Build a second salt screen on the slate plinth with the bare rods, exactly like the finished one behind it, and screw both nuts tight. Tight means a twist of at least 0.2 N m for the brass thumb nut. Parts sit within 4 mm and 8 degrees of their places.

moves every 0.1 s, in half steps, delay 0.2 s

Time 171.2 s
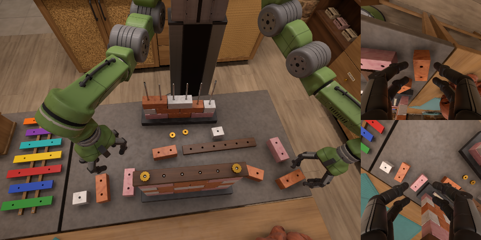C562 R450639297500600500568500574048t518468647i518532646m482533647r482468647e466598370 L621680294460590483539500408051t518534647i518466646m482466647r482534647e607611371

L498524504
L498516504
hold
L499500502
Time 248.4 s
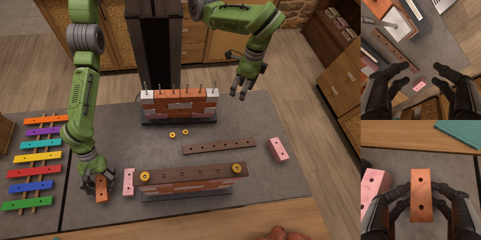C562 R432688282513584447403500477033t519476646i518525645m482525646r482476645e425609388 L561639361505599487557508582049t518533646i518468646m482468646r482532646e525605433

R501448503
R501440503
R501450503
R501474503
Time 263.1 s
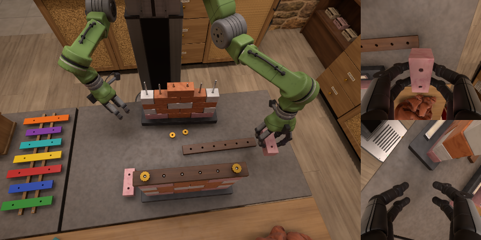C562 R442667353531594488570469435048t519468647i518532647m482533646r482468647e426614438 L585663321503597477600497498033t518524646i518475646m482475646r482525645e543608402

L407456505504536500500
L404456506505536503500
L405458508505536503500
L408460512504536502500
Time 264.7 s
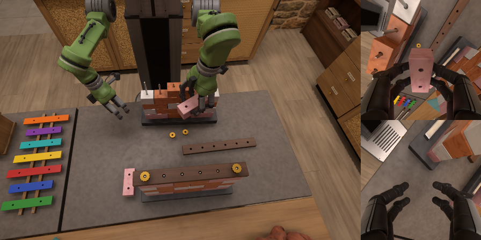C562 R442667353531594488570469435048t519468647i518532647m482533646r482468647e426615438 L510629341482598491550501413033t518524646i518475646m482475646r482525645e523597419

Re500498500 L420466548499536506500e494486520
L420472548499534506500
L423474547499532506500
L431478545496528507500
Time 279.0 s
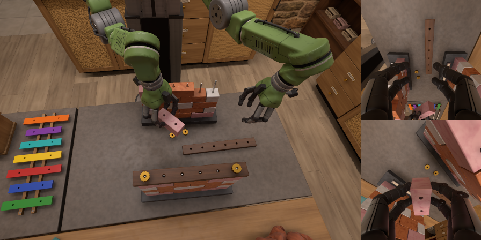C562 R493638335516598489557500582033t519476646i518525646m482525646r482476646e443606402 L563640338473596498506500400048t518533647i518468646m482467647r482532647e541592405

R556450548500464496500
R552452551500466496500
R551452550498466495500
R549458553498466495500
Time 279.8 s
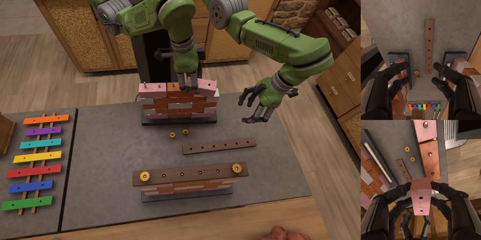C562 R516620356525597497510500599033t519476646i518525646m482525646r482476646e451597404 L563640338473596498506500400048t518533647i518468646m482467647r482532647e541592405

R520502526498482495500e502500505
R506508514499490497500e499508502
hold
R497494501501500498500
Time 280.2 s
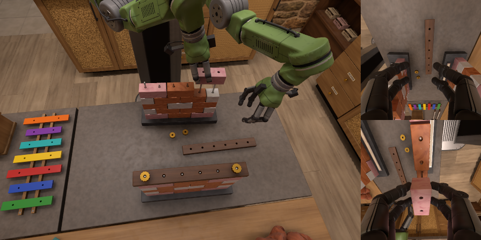C562 R522619362527596500496501600033t519476646i518525646m482525646r482476646e453597405 L563640338473596498506500400048t518533647i518468646m482467647r482532647e541592405

hold
R498496504
R498498504
hold
R496496503501500498500
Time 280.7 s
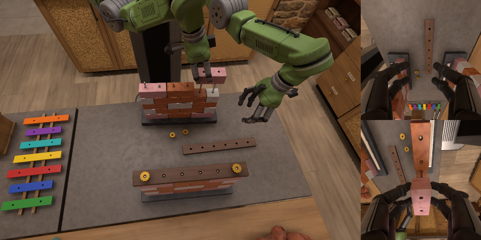C562 R522619362527596500496501600033t519476646i518525646m482525646r482476646e453596405 L563640338473596498506500400048t518533647i518468646m482467647r482532647e541592405

R495496504
R495500504501498498500
hold
R499504502
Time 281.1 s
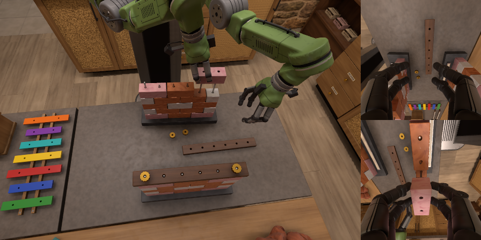C562 R522619362528596501495500600033t519476646i518525646m482525646r482476646e452597405 L563640338473596498506500400048t518533647i518468646m482467647r482532647e541592405

R499508502
R498512504
R496514503
R496514503
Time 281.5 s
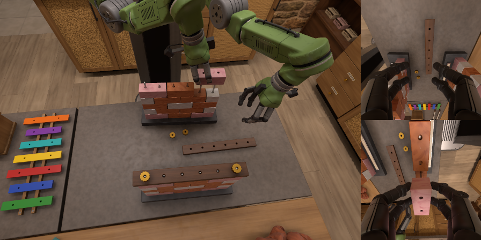C562 R522622362528596501495500600033t519476646i518525646m482525646r482476646e452598406 L563640338473596498506500400048t518533647i518468646m482467647r482532647e541592405

R496514503
R498510504
R498502504
hold
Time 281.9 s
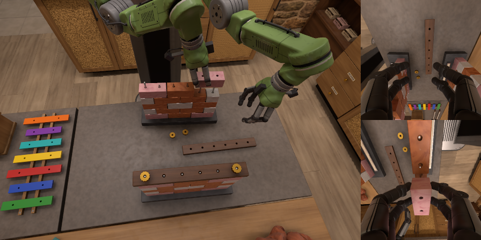C562 R522625362528596501495500600033t519476646i518525646m482525646r482476646e451600406 L563640338473596498506500400048t518533647i518468646m482467647r482532647e541592405

hold
hold
hold
R495498504
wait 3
R496508503503500499500
R496520503
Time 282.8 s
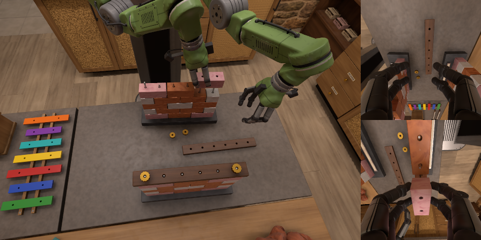C562 R522625362528596501495500600033t519476646i518525646m482525646r482476646e451600406 L563640338473596498506500400048t518533647i518468646m482467647r482532647e541592405

R496534503
R496542503
R496540503
R496532503
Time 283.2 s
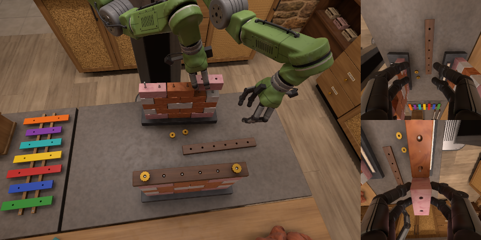C562 R522631362528596502495499600033t519476646i518525646m482525646r482476646e450603407 L563640338473596498506500400048t518533647i518468646m482467647r482532647e541592405

R496520503
R496510503
hold
hold
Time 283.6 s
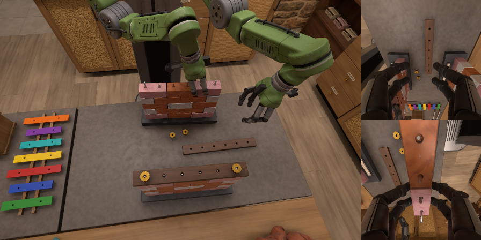C562 R522638362528596502495499600033t519476646i518525646m482525646r482476646e449605408 L563640338473596498506500400048t518533647i518468646m482467647r482532647e541592405

hold
R496500503500500500500t500515495i500478493m500479493r500521493
Rt500499500i500499500m500499500r500501500
Ri500501500m500501500r500499500
Rt500499500i500501500m500501500r500499500
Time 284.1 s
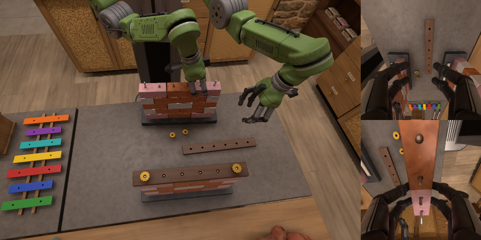C562 R522638362528596502495499600035t519475646i518526646m482526646r482475646e449605408 L563640338473596498506500400048t518533647i518468646m482467647r482532647e541592405

R498500504t500499500i500501500m500501500r500499500
Rt500498500i500502500m500502500r500498500
Rt500495500i500505500m500505500r500495500
Rt500495500r500495500
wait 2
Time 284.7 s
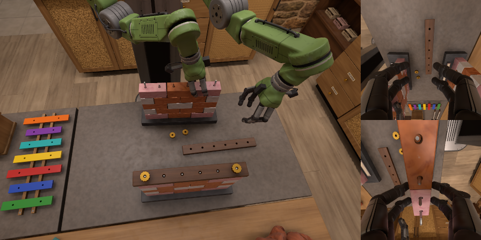C562 R522638362528596502495499600045t519470646i518530647m482530646r482470646e449606408 L563640338473596498506500400048t518533647i518468646m482467647r482532647e541592405

R497498501
hold
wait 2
R496478503 Lt500502500i500497501m500498500r500503500
R494456499
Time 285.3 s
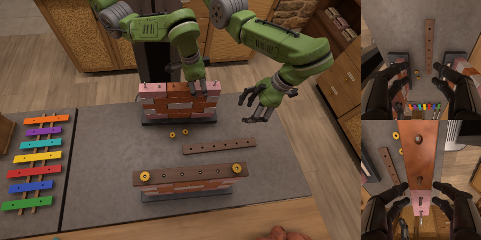C562 R522638362528596502495499600049t519467646i518532647m482532646r482467646e449605408 L563640338473596498506500400048t518533647i518468646m482467647r482532647e541592405

R488438484504508500500 Lt500502500i500497500m500498500
R481430467511516501500 L496502500
R472436442515520501500 L481524485501498494500
R463448421518524500500 L462548469502496488500
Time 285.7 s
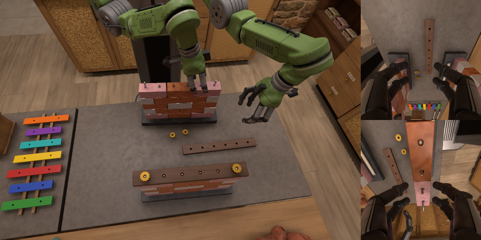C562 R520628360528596503499497600049t519467646i518532647m482532646r482467646e450602406 L563640338473596498506500400053t518534647i518465647m482466647r482535647e541592405

R456456413518526500500 L448566457501496485500
R451460413518528500500 L442572451501496485500
R439470420518528500500 L440574450500494482500
R422482429517526502500 L441574453499494481500
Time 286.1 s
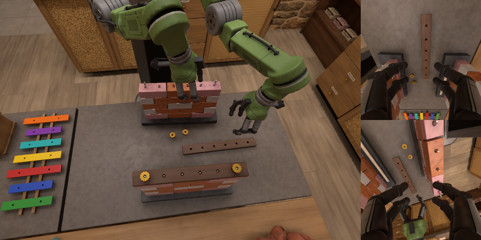C562 R511617341529595512519482596049t519467646i518532647m482532646r482467646e451588392 L553653329482598500509501400054t518535647i518465646m482465647r482535647e537599401

R410502452517526502500 L443576454499494481500
R401520477517526502500 L445576455500496484500
R399538498516526504500 L449566459499496486500
R400546513516526504500 L458550469498496487500
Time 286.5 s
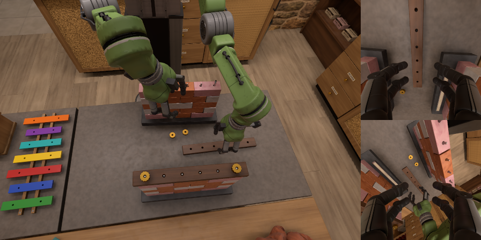C562 R493617330532593519538470587049t519467646i518532647m482532646r482467646e443582387 L542670319494600501513502401054t518535647i518465646m482465647r482535647e531603394

R408554528518526505500 L477526483498498492500
R415558536518526505500 L491506495
R419562538516526504500
R420564539516526504500 L500498504
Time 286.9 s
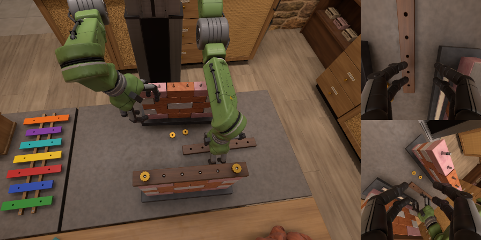C562 R473628334534591524555461574049t519467646i518532647m482532646r482467646e434587394 L536677314500600501514501401054t518535647i518465646m482465647r482535647e529603390

R419564536518524505500
R418562531518524505500
R416562530516526504500
R416560530516526504500
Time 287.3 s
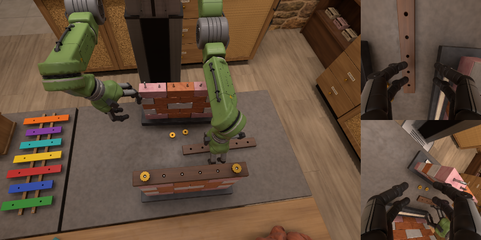C562 R455642342536589528568454557049t519467646i518532647m482532646r482467646e427592402 L537677314500600500514500401054t518535647i518465646m482465647r482535647e529603391

R416560530515524506500
R417558528515524506500
R413560526510518503500e480504503 Le499500497
R414560522504510502500
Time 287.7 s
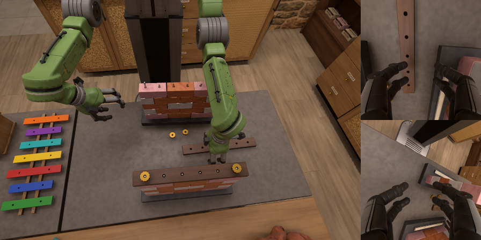C562 R437655348540586531579450537049t519467646i518532647m482532646r482467646e422596406 L536677314500600500514500401054t518535647i518465646m482465647r482535647e529603391

R421552517
R435542511497500501500
R460522506
R486506504
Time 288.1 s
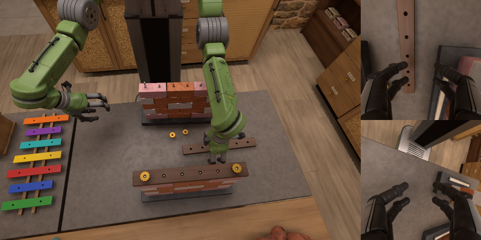C562 R421666352542585531580449532049t519467646i518532647m482532646r482467646e418599406 L536677314500600500514500401054t518535647i518465646m482465647r482535647e529603391

hold
hold
hold
hold
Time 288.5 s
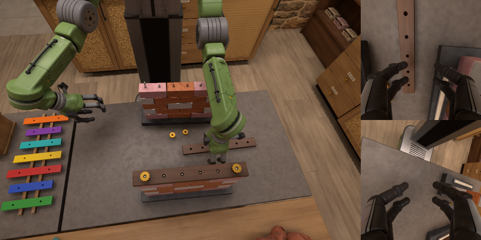C562 R419667352542586530580450532049t519467646i518532647m482532646r482467646e418600406 L536677314500600500514500401054t518535647i518465646m482465647r482535647e529603391

R501500498
L502500501
R502500501
hold
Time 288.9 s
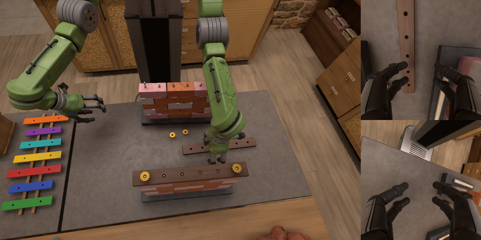C562 R419667352541586530580450533049t519467646i518532647m482532646r482467646e418600405 L537677314500600500514500401054t518535647i518465646m482465647r482535647e529603391

hold
hold
B498504500
B493515500
B486529499
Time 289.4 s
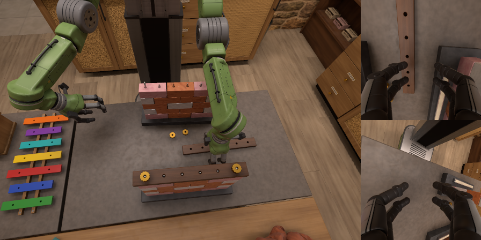C562 R419667352541586530580450533049t519467646i518532647m482532646r482467646e418600406 L537677314500600500514500401054t518535647i518465646m482465647r482535647e529603391

B480540499
B477545499
B479544499
B484535499
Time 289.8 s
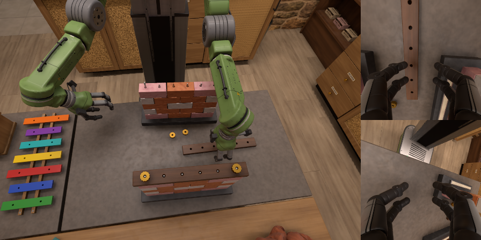C562 R431668359542586530580449532049t519467646i518532647m482532646r482467646e433600415 L549677321500600500514500401054t518535647i518465646m482465647r482535647e544603400

B491519500
hold
hold
hold
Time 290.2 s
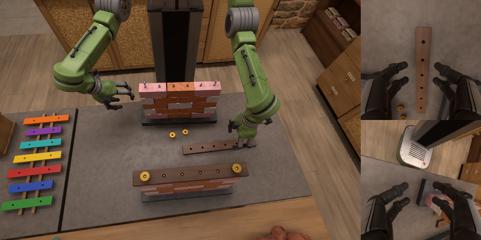C562 R446666367541586530581451533049t519467646i518532647m482532646r482467646e442600419 L563677329499600500514500401054t518535647i518465646m482465647r482535647e553603404

hold
hold
hold
hold
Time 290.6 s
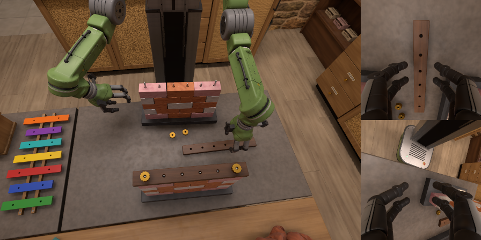C562 R442668365542586530580449532049t519467646i518532647m482532646r482467646e442600420 L559677327501600500514500401054t518535647i518465646m482465647r482535647e553603404

R498500499
hold
hold
L492498498
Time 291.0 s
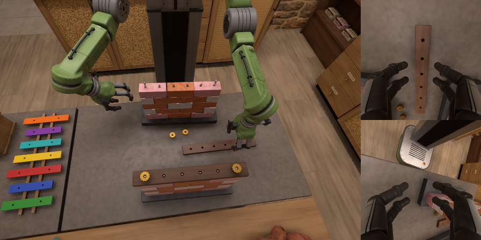C562 R444667366541586530580450532049t519467646i518532647m482532646r482467646e442600419 L561677328500600500514500401054t518535647i518465646m482465647r482535647e553603404

L491502495
L495528497
L500554500
L499556502
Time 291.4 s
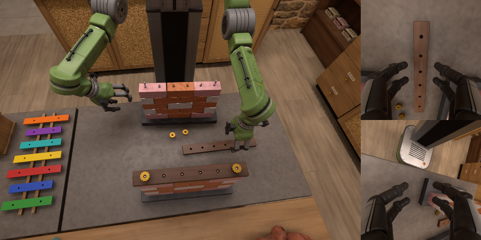C562 R443667366542586530580450532049t519467646i518532647m482532646r482467646e442600420 L559678326500600500514500401054t518535647i518465646m482465647r482535647e552603402

L500542500
L499526502
L501514503
L500506504
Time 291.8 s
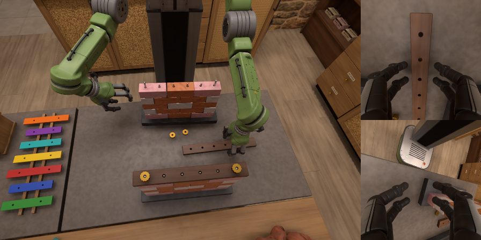C562 R443667366542586530580450532049t519467646i518532647m482532646r482467646e442600419 L559689326500600501514501401054t518535647i518465646m482465647r482535647e553604400

hold
hold
hold
Lt500497500i500503500m500503500r500497500
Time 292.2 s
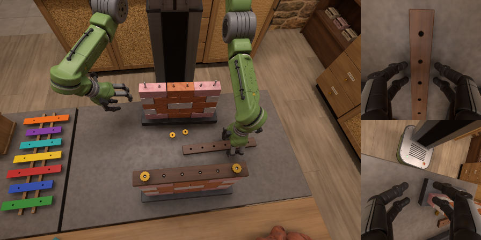C562 R443667366542586530580450532049t519467646i518532647m482532646r482467646e442600419 L559690326500600500514500401054t518535647i518465646m482465647r482535647e553604400

Lt500491500i500508500m500509500r500491500
Lt500488500i500512500m500512500r500488500
Lt500493500i500511500m500511500r500489500
Lt500495498i500509498m500509497r500491497
